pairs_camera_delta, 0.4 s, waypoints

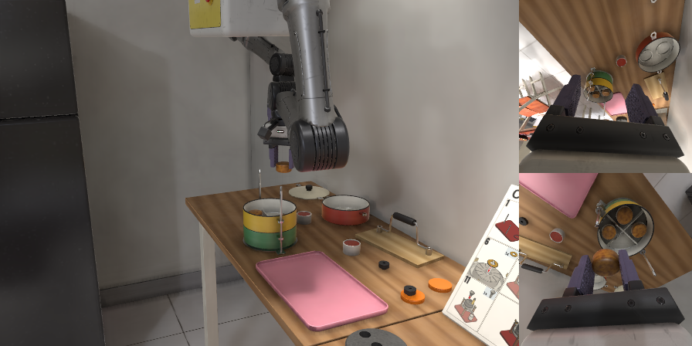R 63 -29 1261, 1 96 27, -94 -9 33, 39. L 76 -172 1545, -2 99 14, 98 5 -21, 70. Base. Camera 562, -1 -96 -27

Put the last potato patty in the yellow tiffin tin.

R: position x=-15 y=+10 z=+81 rotation rx=+0.2 ry=+6.3 rz=+1.9 grip=-3 | L: position x=+0 y=+0 z=+0 | base forward=+0 left=+0 turn_left=+0.0
